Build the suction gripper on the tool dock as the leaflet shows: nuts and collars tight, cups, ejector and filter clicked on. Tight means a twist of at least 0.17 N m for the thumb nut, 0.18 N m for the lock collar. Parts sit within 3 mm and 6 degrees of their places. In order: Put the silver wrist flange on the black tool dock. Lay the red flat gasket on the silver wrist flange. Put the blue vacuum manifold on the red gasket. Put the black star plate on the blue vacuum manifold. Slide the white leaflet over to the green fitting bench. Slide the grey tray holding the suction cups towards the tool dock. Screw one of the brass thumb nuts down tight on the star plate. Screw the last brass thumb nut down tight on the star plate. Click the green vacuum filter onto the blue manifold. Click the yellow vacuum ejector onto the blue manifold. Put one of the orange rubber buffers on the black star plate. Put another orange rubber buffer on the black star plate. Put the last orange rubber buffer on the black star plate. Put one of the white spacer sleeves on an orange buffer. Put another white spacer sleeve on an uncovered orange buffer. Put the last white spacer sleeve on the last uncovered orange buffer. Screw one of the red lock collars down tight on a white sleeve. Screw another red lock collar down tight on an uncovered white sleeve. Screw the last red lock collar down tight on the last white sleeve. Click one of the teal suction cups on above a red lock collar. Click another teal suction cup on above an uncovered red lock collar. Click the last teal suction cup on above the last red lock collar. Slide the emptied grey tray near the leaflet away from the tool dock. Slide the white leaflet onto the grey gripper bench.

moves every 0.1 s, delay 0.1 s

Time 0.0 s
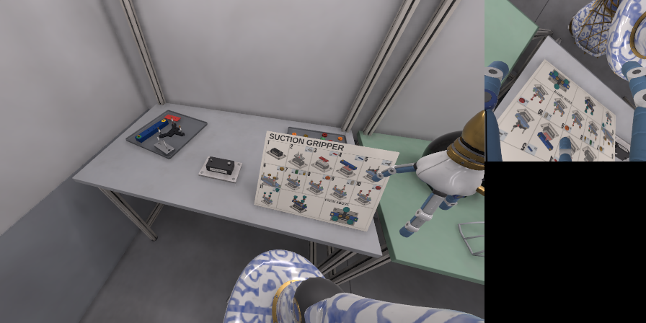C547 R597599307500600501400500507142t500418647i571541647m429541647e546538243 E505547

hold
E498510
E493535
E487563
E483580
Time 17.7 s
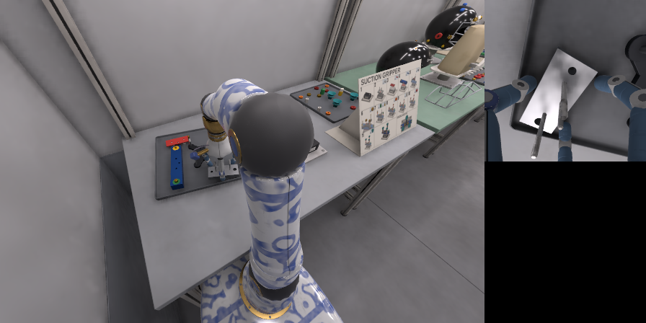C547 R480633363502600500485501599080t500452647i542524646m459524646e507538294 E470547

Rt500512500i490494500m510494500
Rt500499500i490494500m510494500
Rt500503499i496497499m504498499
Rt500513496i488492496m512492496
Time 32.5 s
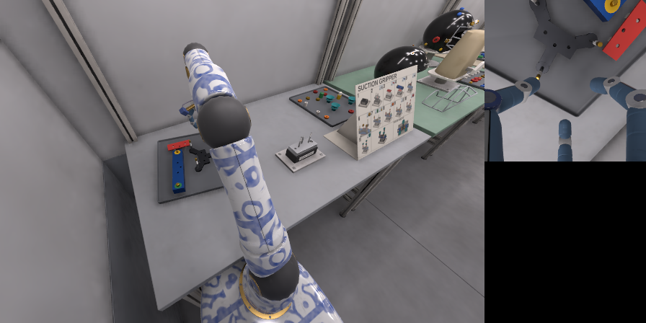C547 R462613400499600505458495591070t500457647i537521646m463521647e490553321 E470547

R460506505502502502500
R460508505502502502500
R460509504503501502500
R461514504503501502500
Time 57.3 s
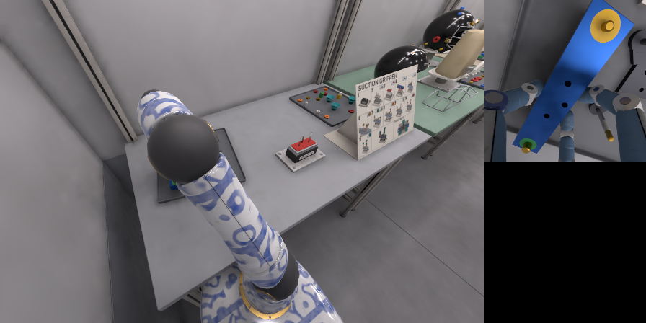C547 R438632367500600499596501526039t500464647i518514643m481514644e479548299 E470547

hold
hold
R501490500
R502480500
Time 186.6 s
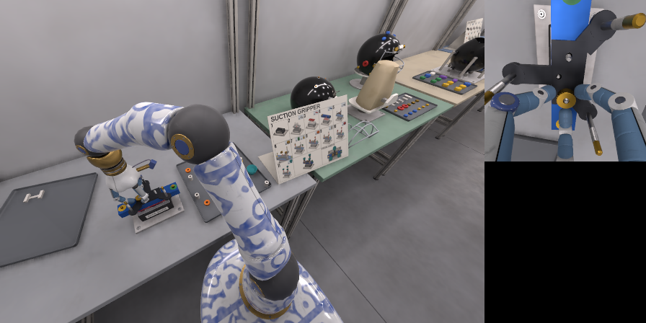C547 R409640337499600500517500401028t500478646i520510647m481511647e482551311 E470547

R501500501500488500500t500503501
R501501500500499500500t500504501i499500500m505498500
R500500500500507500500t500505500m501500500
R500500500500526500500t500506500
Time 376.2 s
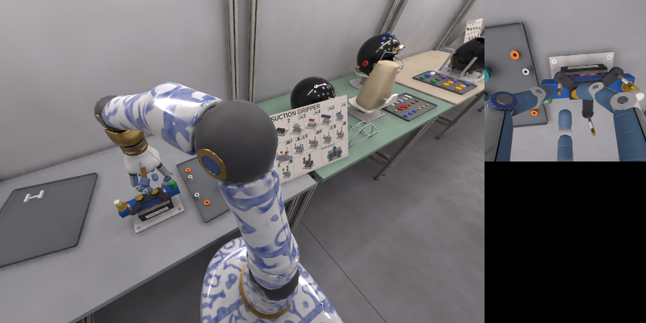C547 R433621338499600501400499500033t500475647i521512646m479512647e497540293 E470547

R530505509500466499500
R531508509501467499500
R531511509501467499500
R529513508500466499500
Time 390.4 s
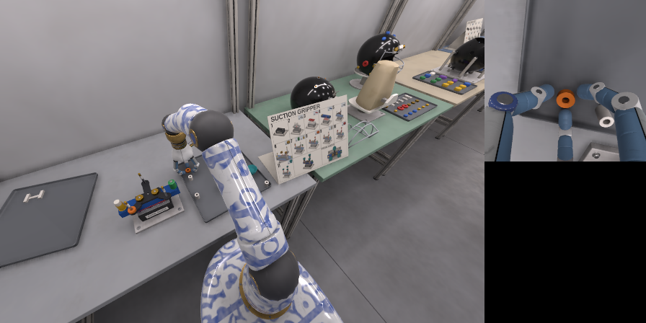C547 R435665390498600500532501405032t500476646i521512646m480512646e482567333 E470547

Rt500505500i497498500m503498500
Ri497498500m503498500
Ri497498500
Ri499500500m501500500
Rt500504498i496498498m504498498
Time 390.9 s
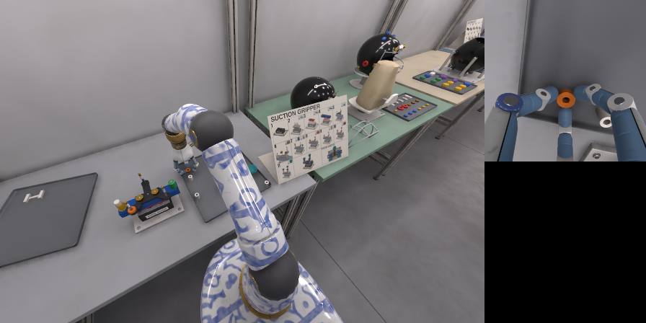C547 R435665390498600500532501405022t500481646i517510646m483509646e482567333 E470547

R500501499t500507497i492495496m508495496
R500500500t500508496i490494495m510494495
R500499500t500507497m509495496
R501498500
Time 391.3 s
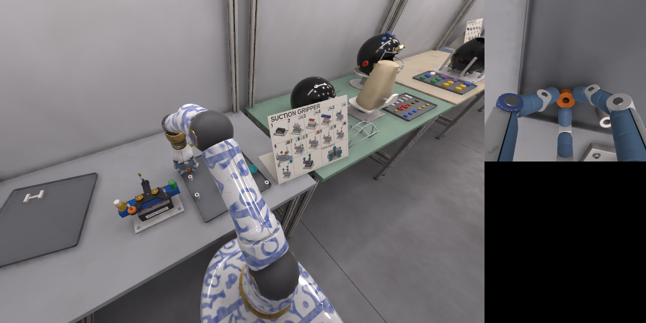C547 R435665390498600500532501405019t500483645i516509645m485508645e482567333 E470547

R500496500
R500493500
R500486500
R499478500
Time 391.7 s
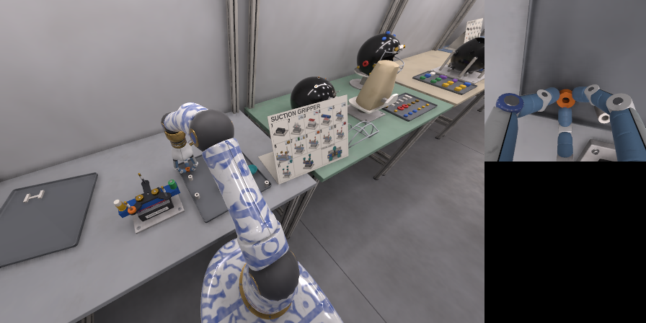C547 R435663390498600500532500405019t500483645i516509645m485508645e483566332 E470547

R497469498
R495463494500499499500
R493461490500498499500
R490462487499497500500
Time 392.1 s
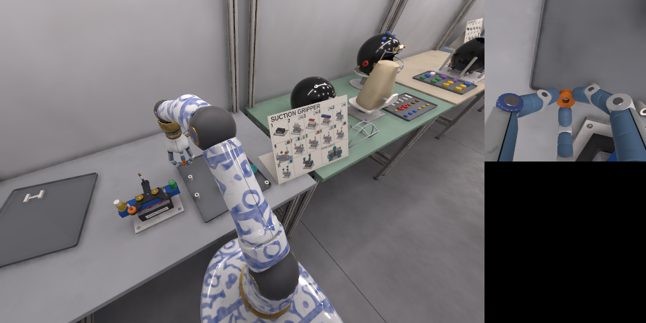C547 R433647388499600500533501406019t500483645i516509645m485508645e484561328 E470547

R488464483499497500500
R486467480500497500500
R483471478500498500500
R480474477499498500500
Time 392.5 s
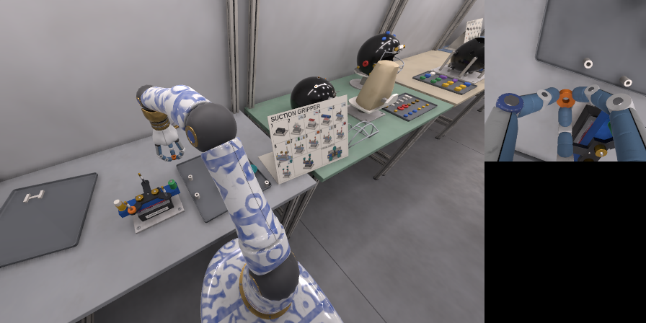C547 R428633381498600500537501407019t500483645i516509645m485508645e484557323 E470547

R478479475499497500500
R477482472500497500500
R477486470500498500500e489497485
R476490469499498500500
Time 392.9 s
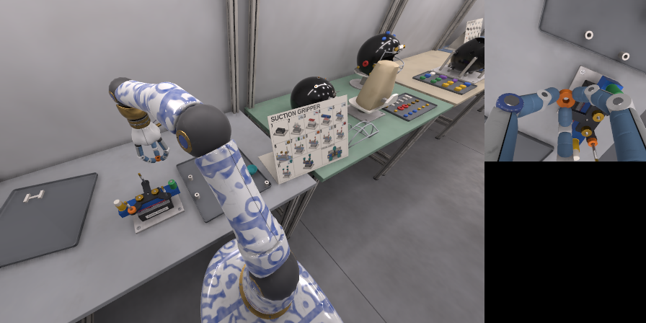C547 R418624369498600500541501409019t500483645i516509645m485508645e482555318 E470547

R476493468500498500500
R477496470500498500500
R484502478
R492508490
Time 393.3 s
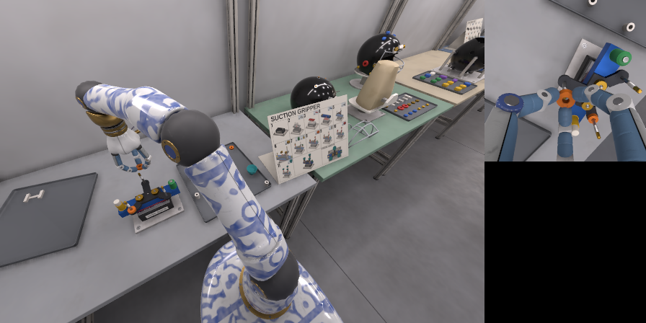C547 R408622356498600500543501410019t500483645i516509645m485508645e478554312 E470547

R498507497
hold
hold
R500499500
hold
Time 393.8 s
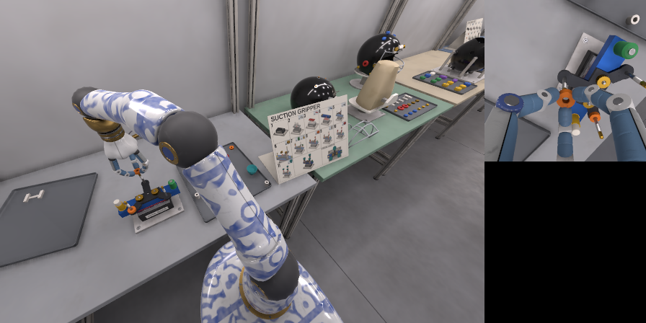C547 R407624354498600500543500410019t500483645i516509645m485508645e477554311 E470547

R499501500
R499503501
R499504501
R500504501
R500505500
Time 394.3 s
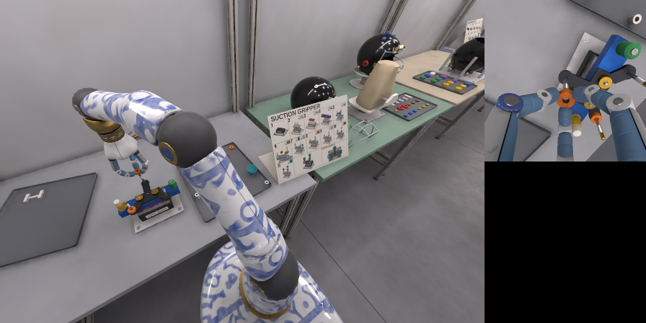C547 R406625355498600500543500410019t500483645i516509645m485508645e476555312 E470547

R500505500
R499505501
R499505501
R500506500t500506498
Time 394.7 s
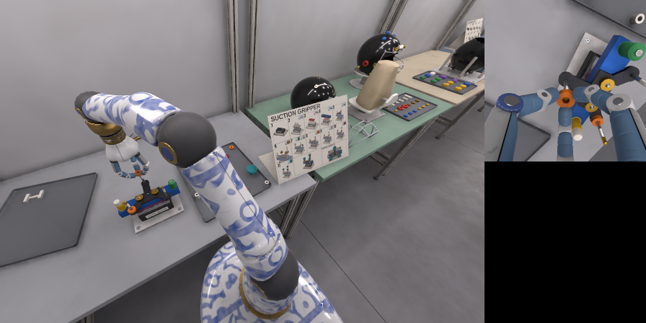C547 R406627355498600500543500410016t500484645i515509645m486508645e476555312 E470547

R500507500
R499507500
R499507500
R500505500
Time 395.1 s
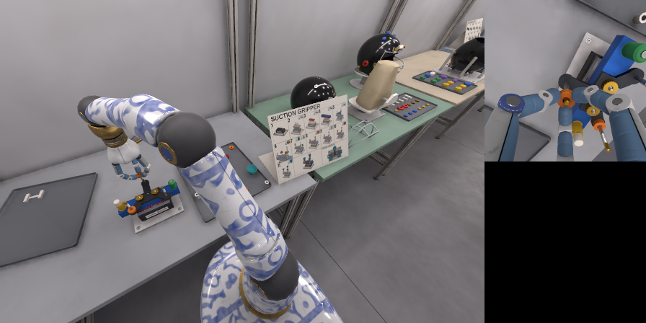C547 R406630355498600500543500410016t500485645i515509645m487508645e475556312 E470547

hold
hold
R500503500
R500506500
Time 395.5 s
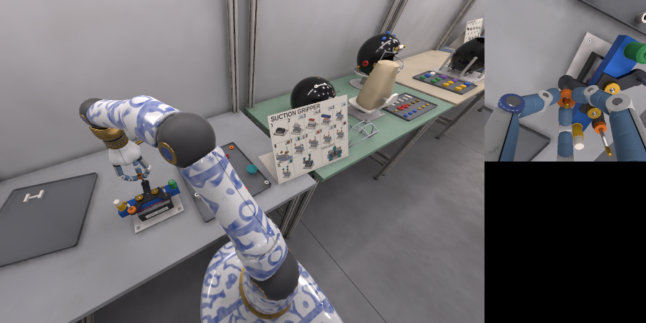C547 R406631355498600500543500410016t500485645i515509645m487508645e475556313 E470547

R500508500
R501509500
R501510500
R500510500
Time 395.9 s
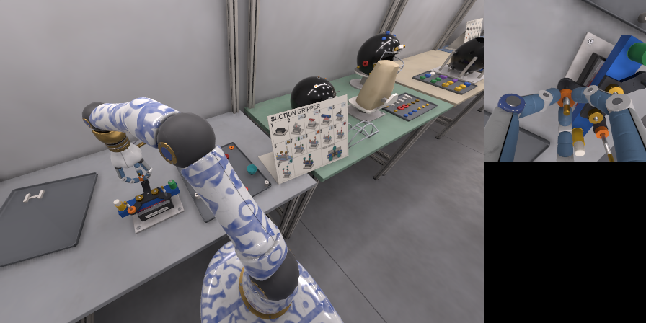C547 R406635355498600500543500410016t500485645i515509645m487507645e475556313 E470547

R500508500
R500506500
R501505500
Rt500505498i493495497m506496497
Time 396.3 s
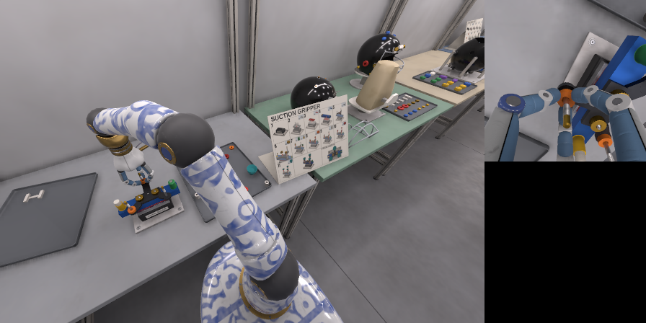C547 R406639355498600500543500410013t500486645i514508644m488507644e475557313 E470547

R500503500i493496497
hold
Rm506497497
Rt500503499i494496497
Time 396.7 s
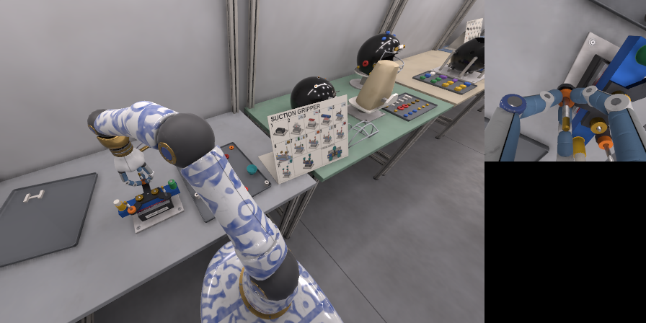C547 R406639355498600500543501410012t500488644i513508645m488507644e475557313 E470547

Rt500502499m505497497
Rt500498500i498499499m501500499
Rt500492502i504503502m495504502
Rt500489503i508505503m491506503
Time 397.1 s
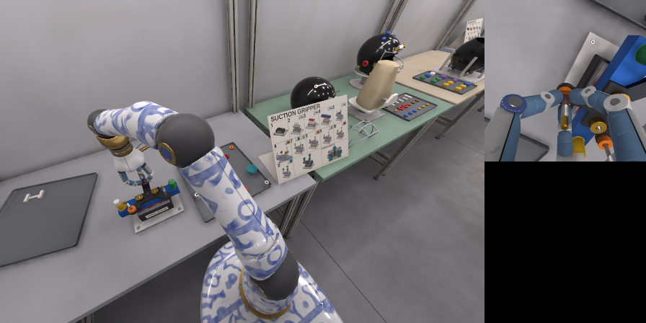C547 R406639355498600500543501410010t500488644i512507644m489506643e475557313 E470547

Rt500488503i509505503m490506504
Rt500489502i509505502m492505502
Rt500496501i504502501m497502501
Rt500499500i501501500
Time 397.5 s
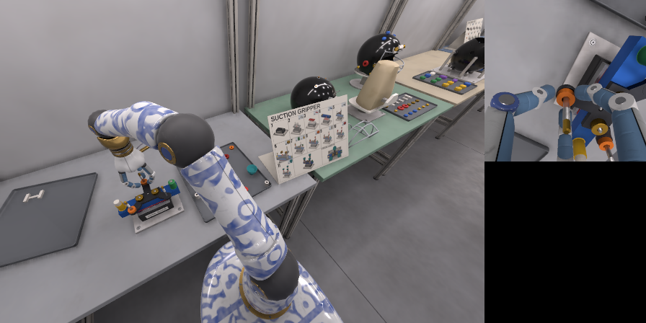C547 R406640355498600500543500410033t500475647i521512647m479512647e475557313 E470547

Rt500502500
Ri499499500
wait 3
R500489500t500499500
R501477500i501501500m499500500
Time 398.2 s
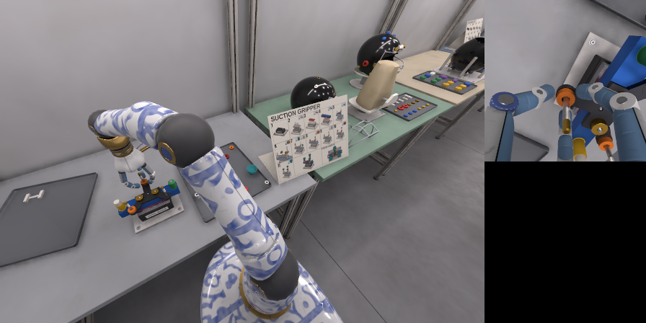C547 R406640355498600500543500410032t500476647i521512647m479512647e475557313 E470547

R502467501500501500500
R504464505500503500500
R512474517500504500500
R522487529500505499500
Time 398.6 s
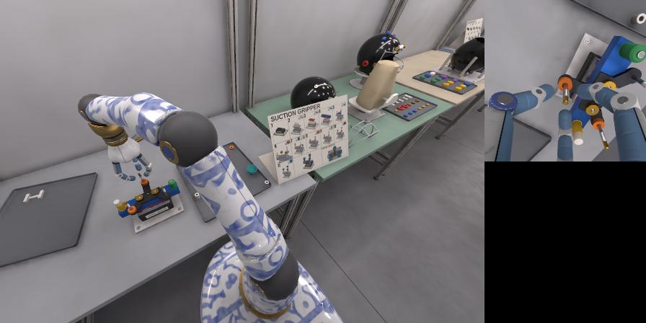C547 R407627355498600500541501409034t500475647i522513647m478512647e477555312 E470547

R528495535500505499500
R530498535500506500500
R530501533500507500500
R529503531500507500500
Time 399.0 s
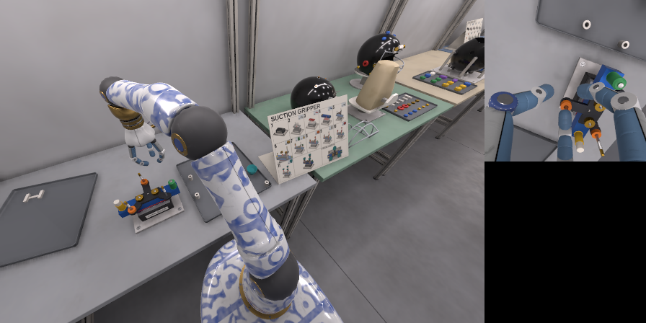C547 R418623369498600500534500406034t500475647i522513647m478512647e481555317 E470547

R530506530500507500500
R531507529500507500500
R532509528500507500500
R533511527500507500500
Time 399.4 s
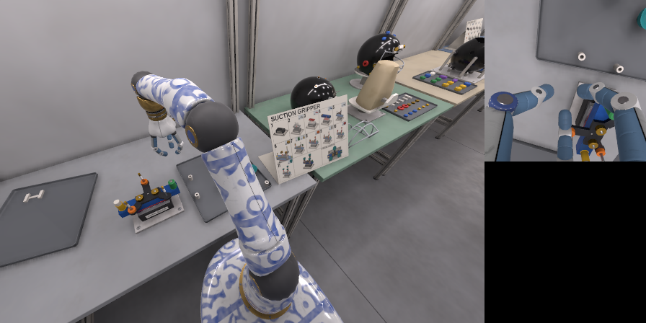C547 R433626384498600500522500402034t500475647i522513647m478512647e487556323 E470547

R533512527501507499500e507502509
R532511528501507499500
R531511528500507500500
R533513529500507500500
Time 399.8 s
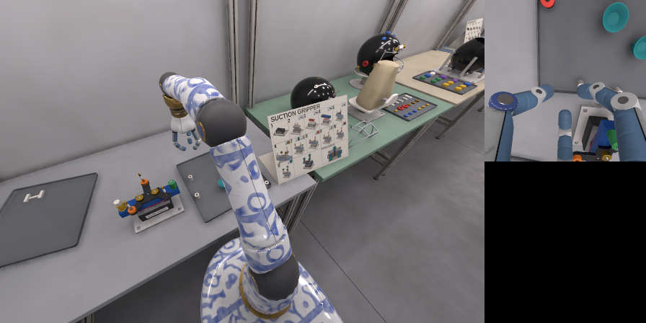C547 R446631395499600500513500401034t500475647i522513647m478512647e490557326 E470547

R532512529501506500500
R531512528501505500500
R530512528500505500500
R530513527500505500500
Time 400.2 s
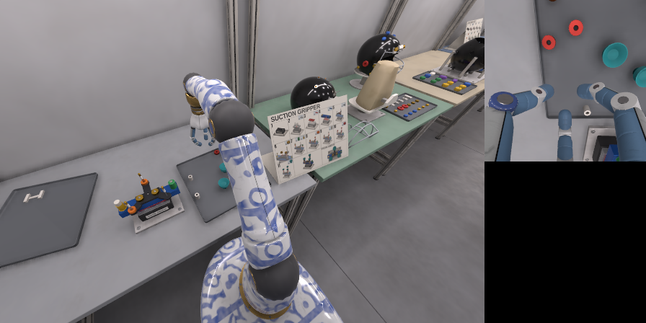C547 R461637409498600500503500400034t500475647i522513647m478512647e495563336 E470547

R531513526501505500500
R531513525501504500500
R530517526500504500500
R528522525500505499500
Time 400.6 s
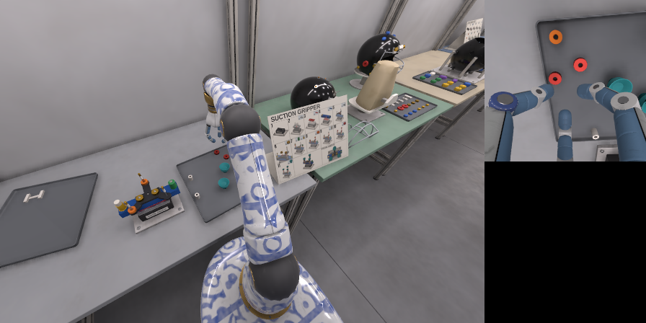C547 R475643420498600500496500400034t500475647i522513647m478512647e500571344 E470547

R523528521501505499500
R516530517501505500500
R509526511
R504521505501502500500
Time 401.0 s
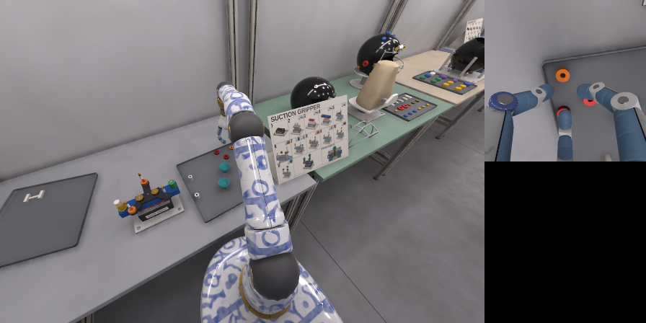C547 R483653428499600500489500401034t500475647i522513647m478512647e502579349 E470547

R501510501
hold
R500500500
hold
hold
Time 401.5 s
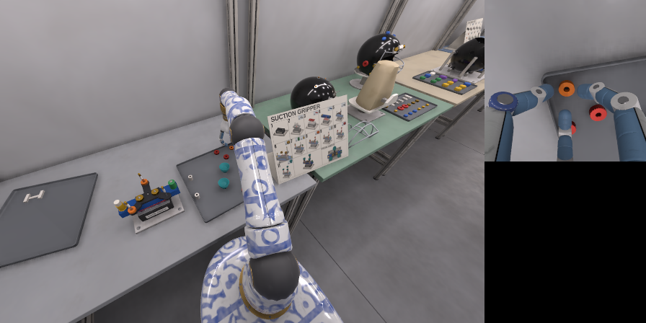C547 R484659430499600501488500401034t500475647i522513647m478512647e502581351 E470547

R501502499
R502505499
R502507500
R502509500
R502510499
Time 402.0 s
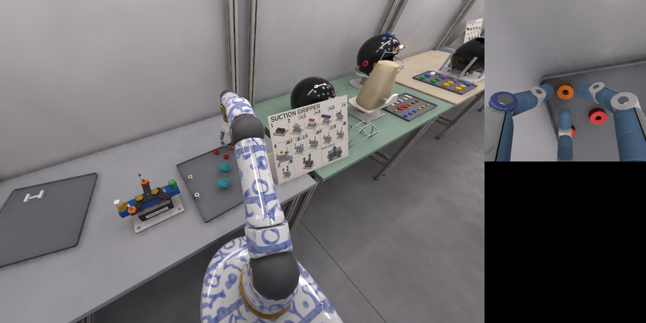C547 R485661429499600501488500401034t500475647i522513647m478512647e502581351 E470547

R501510499
R500508500
R499505500
hold
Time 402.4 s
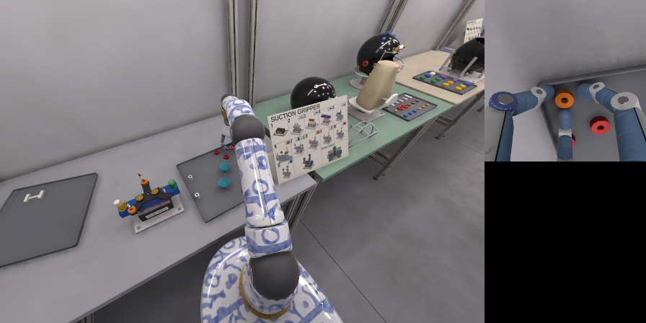C547 R485665429499600501488501401034t500476647i522513647m478512647e503582351 E470547

R500503500
Rm500501500
hold
Rt500503500i498499500m502499500
Rt500505500i496498500m504498500
hold
Rt500505500i496498500m504498500
Ri496498500m504498500
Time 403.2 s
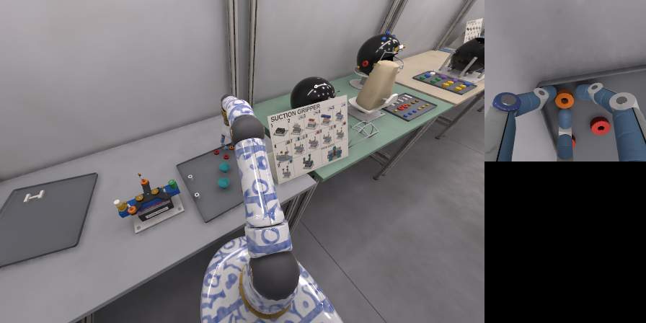C547 R485665429499600501488501401026t500480647i519511646m481511646e502582351 E470547

Rt500502499i498499499m502499499
Rt500505498i495497498m506497498
Rt500508497i492495496m509494496
Rt500508497i491495496m510494496
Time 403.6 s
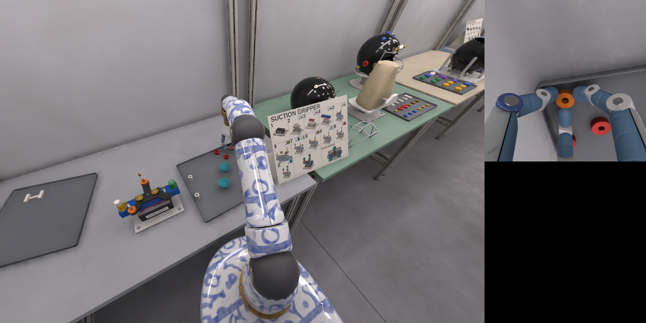C547 R485665429499600501488501401021t500482646i516509646m484510646e502582351 E470547

R500501499
R500500500
R500499500
R500497500m508493495
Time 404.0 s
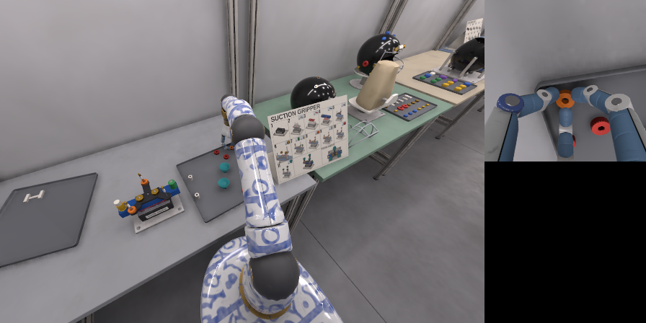C547 R485665429499600501488501401019t500483646i515508645m485510646e502582351 E470547

R500494499
R500486499
R500478499
R496472494500499500500e496487492
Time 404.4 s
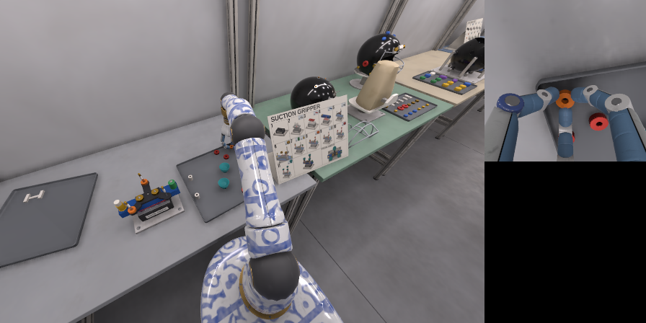C547 R485661429499600501488501401019t500483646i514508645m485509646e503580350 E470547

R491469487499498500500
R487470480499496500500
R485475476500495500500
R482478473500495500500
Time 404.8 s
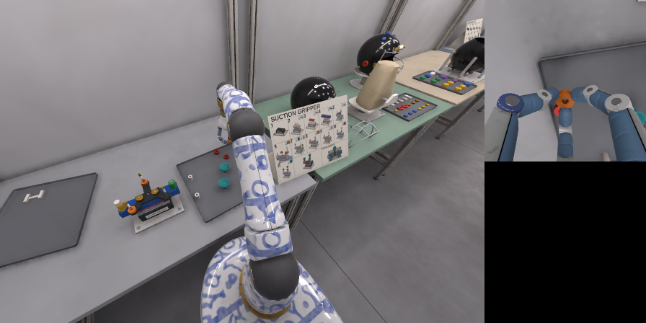C547 R482650424498600500491500400019t500483646i514508645m485509646e501573345 E470547

R480479471499494500500
R481481471499494500500
R482483470499494500500
R482483470499494500500
